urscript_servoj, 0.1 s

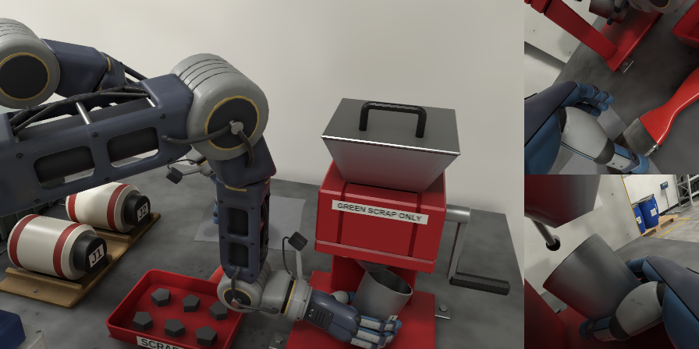R joints 44 75 8 100 45 -80 71, 581 -598 47, 64 -71 -28, -74 -67 0, 58, tips 13 4 104, 18 76 105, 3 73 105, -11 73 102. L joints -38 73 -12 55 -118 -47 84, 723 -312 69, 0 0 -100, 0 100 0, 75, tips 13 4 104, 18 -83 105, 3 -83 105, -11 -84 102. Torso joints 666. Camera -31 -596 580, 85 27 -45, 30 -95 1
servoj([0.7760, 1.3167, 0.1471, 1.7504, 0.7916, -1.3920, 1.2362]) # right
rq_move(71) # right
set_thumb([0.013, 0.004, 0.104]) # right
set_index([0.018, 0.076, 0.105]) # right
set_middle([0.003, 0.073, 0.105]) # right
set_ring([-0.011, 0.073, 0.102]) # right
servoj([-0.6551, 1.2681, -0.2008, 0.9568, -2.0625, -0.8139, 1.4591]) # left
rq_move(18) # left
set_thumb([0.013, 0.004, 0.104]) # left
set_index([0.018, -0.083, 0.105]) # left
set_middle([0.003, -0.083, 0.105]) # left
set_ring([-0.011, -0.084, 0.102]) # left
set_torso([0.666])

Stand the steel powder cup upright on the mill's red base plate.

servoj([0.7749, 1.3155, 0.1472, 1.7618, 0.7953, -1.3909, 1.2331]) # right
rq_move(117) # right
set_thumb([0.012, 0.008, 0.105]) # right
set_index([0.018, 0.073, 0.106]) # right
set_thumb([0.013, 0.005, 0.105]) # left
set_index([0.018, -0.083, 0.106]) # left
